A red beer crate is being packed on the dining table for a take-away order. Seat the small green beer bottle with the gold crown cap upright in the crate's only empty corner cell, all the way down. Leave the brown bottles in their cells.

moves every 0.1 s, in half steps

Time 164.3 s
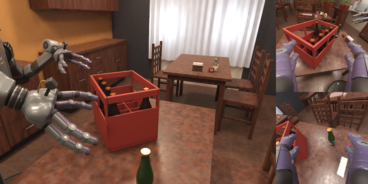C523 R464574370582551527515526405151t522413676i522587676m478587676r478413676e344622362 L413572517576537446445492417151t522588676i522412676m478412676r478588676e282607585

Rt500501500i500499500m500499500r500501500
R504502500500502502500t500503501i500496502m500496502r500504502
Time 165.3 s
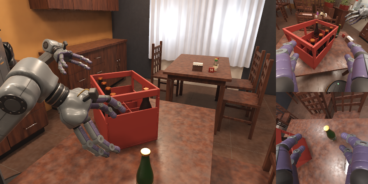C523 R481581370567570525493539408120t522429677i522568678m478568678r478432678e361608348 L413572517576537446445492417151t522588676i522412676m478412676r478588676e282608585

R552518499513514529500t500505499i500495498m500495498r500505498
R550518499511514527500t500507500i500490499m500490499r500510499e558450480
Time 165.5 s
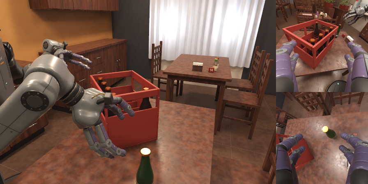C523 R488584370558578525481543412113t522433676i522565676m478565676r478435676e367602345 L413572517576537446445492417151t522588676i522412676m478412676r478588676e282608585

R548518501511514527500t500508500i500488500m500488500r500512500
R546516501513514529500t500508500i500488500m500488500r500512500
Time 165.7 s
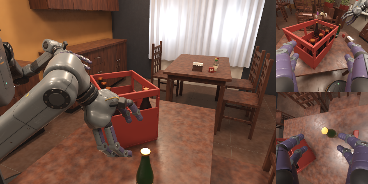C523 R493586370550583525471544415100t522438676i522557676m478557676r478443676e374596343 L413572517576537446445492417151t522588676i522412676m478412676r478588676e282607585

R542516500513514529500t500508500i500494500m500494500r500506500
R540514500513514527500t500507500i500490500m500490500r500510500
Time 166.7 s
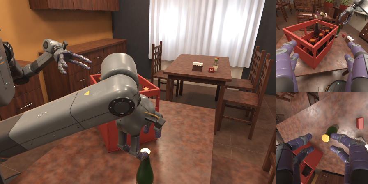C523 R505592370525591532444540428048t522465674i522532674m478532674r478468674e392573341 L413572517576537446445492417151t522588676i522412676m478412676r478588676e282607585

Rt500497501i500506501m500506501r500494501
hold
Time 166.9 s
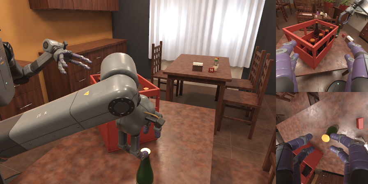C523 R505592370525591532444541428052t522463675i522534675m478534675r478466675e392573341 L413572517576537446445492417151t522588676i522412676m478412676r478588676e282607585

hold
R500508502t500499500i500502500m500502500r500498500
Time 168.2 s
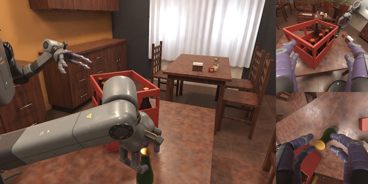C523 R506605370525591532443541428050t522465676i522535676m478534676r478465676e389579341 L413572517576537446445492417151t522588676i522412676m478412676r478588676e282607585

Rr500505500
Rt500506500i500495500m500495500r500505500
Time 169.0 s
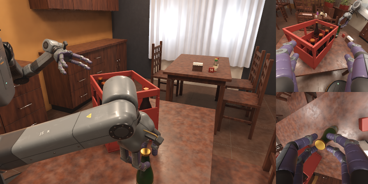C523 R506605370525591532443541428025t522479676i522523676m478523676r478477676e389579341 L413572517576537446445492417151t522588676i522412676m478412676r478588676e282607585

Rt500505500i500495500m500495500r500505500
Rt500505500i500495500m500495500r500505500
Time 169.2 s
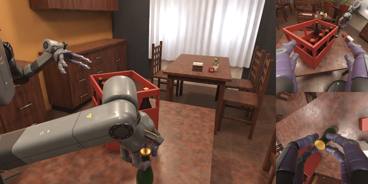C523 R506605370525591532443541428019t522482676i522520676m478520676r478480676e389579341 L413572517576537446445492417151t522588676i522412676m478412676r478588676e282607585

Rt500505500i500495500m500495500r500505500
Rt500505500i500495500m500495500r500505500
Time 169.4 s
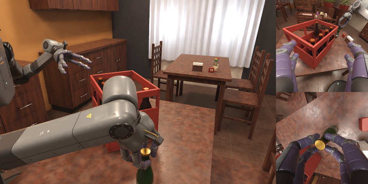C523 R506605370525591532443541428011t522486676i522516676m478516676r478483676e389579341 L413572517576537446445492417151t522588676i522412676m478412676r478588676e282607585

Rt500505500i500495500m500495500r500505500
Rt500505500i500494500m500494500r500505500
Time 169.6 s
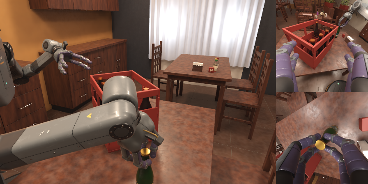C523 R506605370525591532443541428007t522488676i522514676m478514676r478486676e389579341 L413572517576537446445492417151t522588676i522412676m478412676r478588676e282607585

Rt500506500i500494500m500494500r500505500
Rt500500499i500494500m500497500r500505500
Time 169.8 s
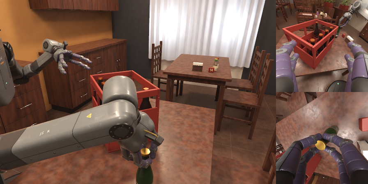C523 R506605370525591532443541428000t522492676i522510676m478511677r478489676e389579341 L413572517576537446445492417151t522588676i522412676m478412676r478588676e282607585

Rm500500499r500505500
Rt500508497i500491496m500490496r500508497
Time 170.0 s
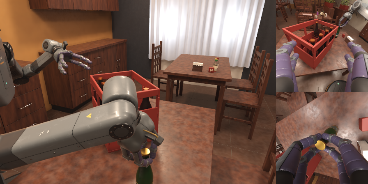C523 R506605370525591532443541428000t522490676i522508677m478510677r478491676e389579341 L413572517576537446445492417151t522588676i522412676m478412676r478588676e282607585

Rt500520491i500476486m500474486r500523487
Rt500529484i500464475m500461476r500535476
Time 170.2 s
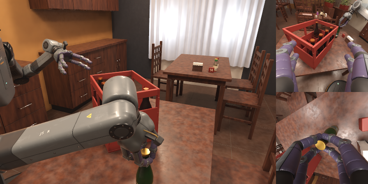C523 R506605370525591532443540428000t522493676i522507676m478508675r478494675e389579341 L413572517576537446445492417151t522588676i522412676m478412676r478588676e282607585

Rt500530482i500461472m500460473r500537474
Ri500461474m500461474r500536476
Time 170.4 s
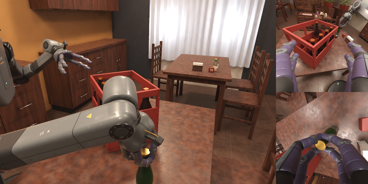C523 R506605370525591532443540428000t522494675i522506675m478507675r478494674e389579341 L413572517576537446445492417151t522588676i522412676m478412676r478588676e282607585

hold
hold
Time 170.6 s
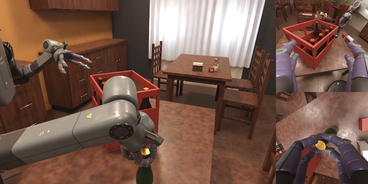C523 R506605370525591532443540428000t523494675i522506675m478507675r478494674e389579341 L413572517576537446445492417151t522588676i522412676m478412676r478588676e282607585

R500498502
hold
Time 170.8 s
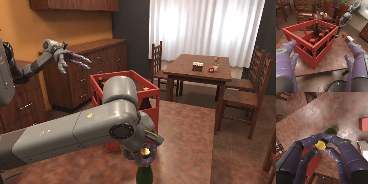C523 R506605370525591532443540428000t523494675i522506675m478507675r478494674e389579341 L413572517576537446445492417151t522588676i522412676m478412676r478588676e282607585

hold
hold
R498496500 L500498500
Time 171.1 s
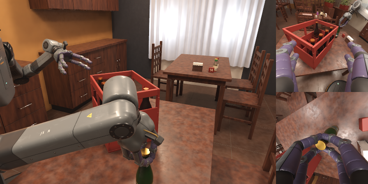C523 R506605370525591532443540428000t523494675i522506675m478507675r478494674e389579341 L413572517576537446445492417151t522588676i522412676m478412676r478588676e282607585

R498490500e502498504 L500490500e500492500
R500478500e502486504 L498480500e500480500
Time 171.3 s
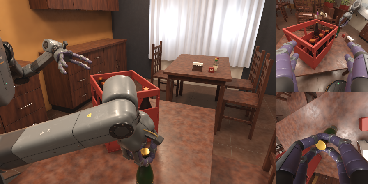C523 R506604370525591532443540428000t523494675i522506675m478507675r478494674e389579341 L413571517576537446445492417151t522588676i522412676m478412676r478588676e282607585

R500468500e502470502 L498472500e498470500
R498460500e500462500 L498464500e500464500
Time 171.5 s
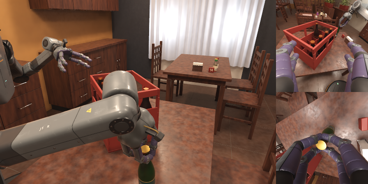C523 R506601370525591532443541428000t523494675i522506675m478507675r478494674e389576341 L413568517576537446445492417151t522588676i522412676m478412676r478588676e282603585

R498452500e500456500 L500454500e504458502
R500446500e502452500 L500446502e507454505
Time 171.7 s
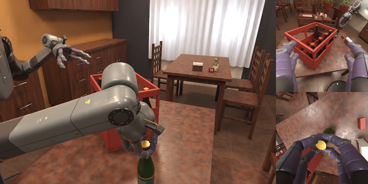C523 R506596370525591532443541428000t523494675i522506675m478507675r478494674e389571341 L413563517576537446445492417151t522588676i522412676m478412676r478588676e283599585

R500448500e502452500 L500450502e505454506
R498456500e500458500 L498458500e500458502
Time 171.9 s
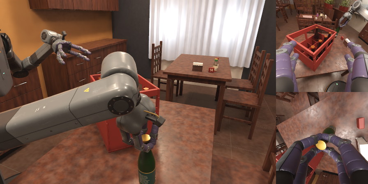C523 R506590370525591532443540428000t523494675i522506675m478507675r478494674e390565341 L413557517576537446445492417151t522588676i522412676m478412676r478588676e283593586

R498458500e500460500 L498462500e500462500
R500460500e500462500 L500462500e500464498
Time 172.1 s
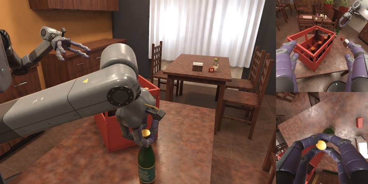C523 R506585370525591532443540428000t523494675i522506675m478507675r478494674e390561341 L413553517576537446445492417151t522588676i522412676m478412676r478588676e283589586

R500460500e500460500 L500460500e500460498
R500458500e500458500 L500458500e498458500
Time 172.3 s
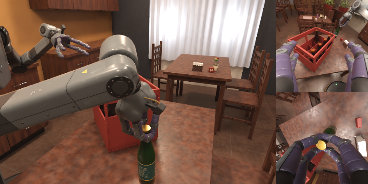C523 R506581370525591532443540428000t523494675i522506675m478507675r478494674e390556341 L413548517576537446445492417151t522588676i522412676m478412676r478588676e283585586

R498454500e500458500 L498458500e500458500
R498458500e500460500 L498460500e498460500
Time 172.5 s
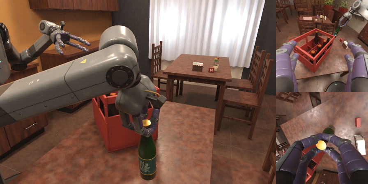C523 R506576370525591532443540428000t523494675i522506675m478507675r478494674e390552341 L413543517576537446445492417151t522588676i522412676m478412676r478588676e283580586

R500458500e500460500 L498460500e500460500
R500460500e500462500 L500462500e500462498
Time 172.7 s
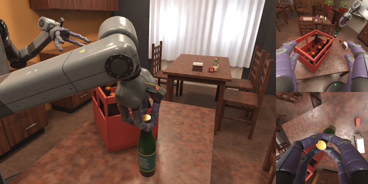C523 R506572370525591532443540428000t523494675i522506675m478507675r478494674e390547341 L413539517576537446445492417151t522588676i522412676m478412676r478588676e283575586

R500458500e500460500 L500460502e500462498
R498460500e500460500 L500460502e500460500
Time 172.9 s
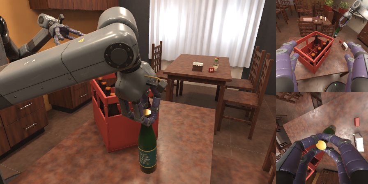C523 R506568370525591532443540428000t523494675i522506675m478507675r478494674e390543341 L413534517576537446445492417151t522588676i522412676m478412676r478588676e283571586

R498458500e500460500 L498460500e500460500
R498460502e500460500 L498462500e498460500
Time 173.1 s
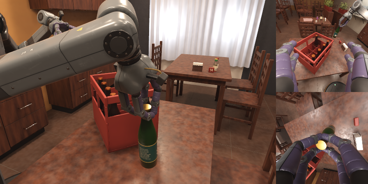C523 R506563370525591532443540428000t523494675i522506675m478507675r478494674e389538341 L413530517576537446445492417151t522588676i522412676m478412676r478588676e283567586

R500458502e500460500 L500460500e500460500
R500458500e500460500 L500460500e500460498
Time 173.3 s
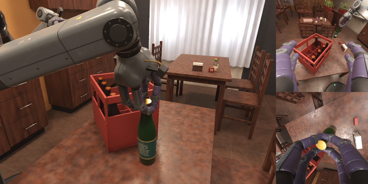C523 R506559370525591532443540428000t523494675i522506675m478507675r478494674e390534341 L413526517576537446445492417151t522588676i522412676m478412676r478588676e283562586

R500458500e500460500 L500460500e500460498
R498458500e500460500 L498460500e500460500
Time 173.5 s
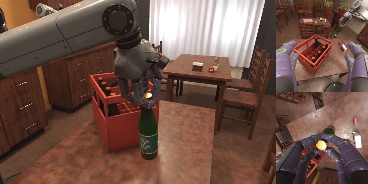C523 R506554370525591532443540428000t523494675i522506675m478507675r478494674e390529341 L413521517576537446445492417151t522588676i522412676m478412676r478588676e283558586

R498460500e500462500 L498462500e498462498
R498468500e498464500 L498470502e491464493
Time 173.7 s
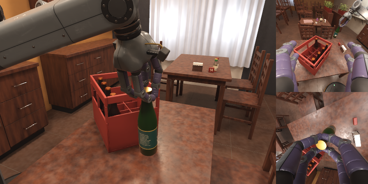C523 R506550370525591532443540428000t523494675i522506675m478507675r478494674e389525341 L413517517576537446445492417151t522588676i522412676m478412676r478588676e283553586

R500480500e498476500 L500482502e491474493
L500492500
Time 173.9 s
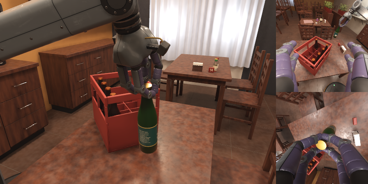C523 R506548370525591532443541428000t523494675i522506675m478507675r478494674e389522341 L413515517576537446445492417151t522588676i522412676m478412676r478588676e282550585

hold
hold
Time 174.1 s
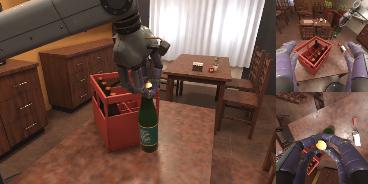C523 R506548370525591532443540428000t523494675i522506675m478507675r478494674e389522342 L413515517576537446445492417151t522588676i522412676m478412676r478588676e282550585

hold
hold
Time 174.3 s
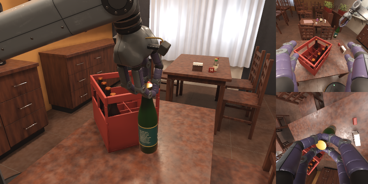C523 R506548370525591532443540428000t523494675i522506675m478507675r478494674e389522342 L413515517576537446445492417151t522588676i522412676m478412676r478588676e282550585

hold
R498496500
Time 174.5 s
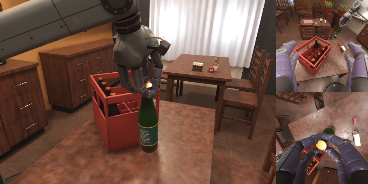C523 R506548370525591532443540428000t523494675i522506675m478507675r478494674e389522342 L413514517576537446445492417151t522588676i522412676m478412676r478588676e282550585

hold
R498496504
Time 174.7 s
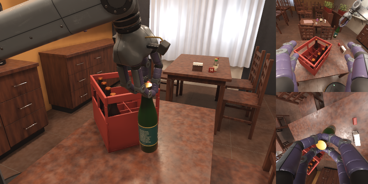C523 R506547370525591532443541428000t523494675i522506675m478507675r478494674e389522341 L413514517576537446445492417151t522588676i522412676m478412676r478588676e282550585

R497492512500498500500
R496486522
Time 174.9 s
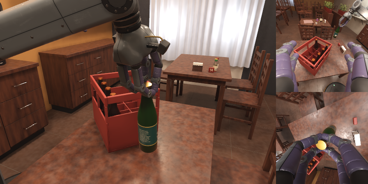C523 R506547371525591532443540428000t523494675i522506675m478507675r478494674e389522342 L413515517576537446445492417151t522588676i522412676m478412676r478588676e282550585

R495478533500498500500
R492472545500496500500
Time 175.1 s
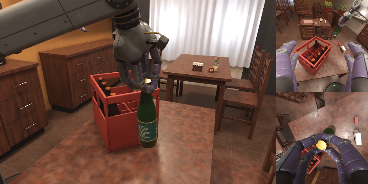C523 R505545375525592532444540428000t523494675i522506675m478507675r478494674e390521342 L413514517576537446445492417151t522588676i522412676m478412676r478588676e282550585

R492468557502494500500
R491462567502494500500
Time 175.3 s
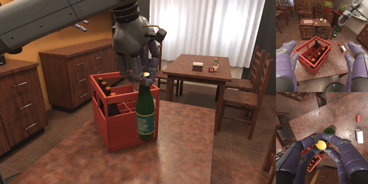C523 R504542381524591533446540426000t523494675i522506675m478507675r478494674e391521342 L413514517576537446445492417151t522588676i522412676m478412676r478588676e282550585

R488458578500492500500e523496514
R487454588500492500500e528500519
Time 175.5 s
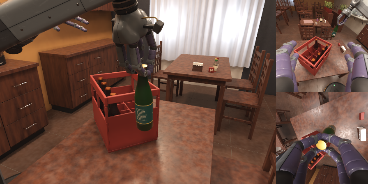C523 R503537389523592533448540425000t523494675i522506675m478507675r478494674e394520343 L413514517576537446445492417151t522588676i522412676m478412676r478588676e282550585

R487454594502492500500e532500523
R487456594502492500500e537502528
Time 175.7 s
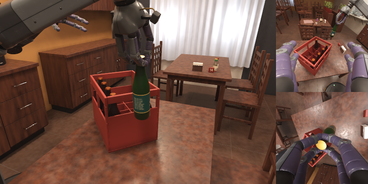C523 R501532400522592534450540423000t523494675i522507675m478507675r478494674e397520346 L413514517576537446445492417151t522588676i522412676m478412676r478588676e282550585

R487460596502492500500e540506534
R485464596502490500500e542508540
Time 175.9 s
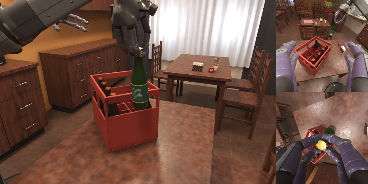C523 R500528411521592534452540422000t523494675i522506675m478507675r478494674e402520350 L413514517576537446445492417151t522588676i522412676m478412676r478588676e282550585

R485466596502490500500e542504542
R486468600502492500500e538490534
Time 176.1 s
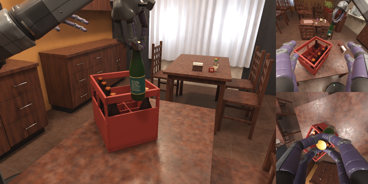C523 R498525419520591535455540421000t523494675i522507675m478507675r478494674e407521355 L413514517576537446445492417151t522588676i522412676m478412676r478588676e282550585

R486474600500492498500e538488536
R486478600500490498500e538496542
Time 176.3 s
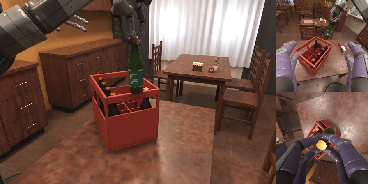C523 R496522432519592535458540419000t523494675i522507675m478507675r478494674e411519359 L413514517576537446445492417151t522588676i522412676m478412676r478588676e282550585

R486480602502490500500e538490542
R486482602502492500500e537490545
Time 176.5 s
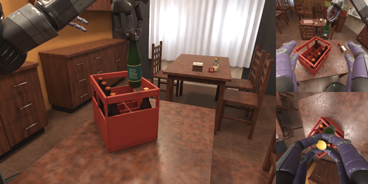C523 R495520444517592536461540417000t523494675i522507675m478507675r478494674e415518364 L413514517576537446445492417151t522588676i522412676m478412676r478588676e282550585

R486486600502492500500
R484492600502490500500
